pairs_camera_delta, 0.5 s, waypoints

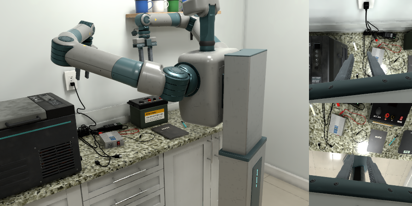R -43 -197 1619, 8 97 24, 82 -20 53, 42. L -382 -140 1529, -19 85 49, 72 -22 66, 43. Base. Camera 694, -4 -96 -28

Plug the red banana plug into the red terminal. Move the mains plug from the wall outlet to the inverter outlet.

R: position x=-98 y=+161 z=+48 rotation rx=-2.2 ry=+20.9 rz=+5.3 | L: position x=-77 y=+9 z=+154 rotation rx=+12.0 ry=+3.8 rz=+11.5 | base forward=+0 left=+0 turn_left=+0.0
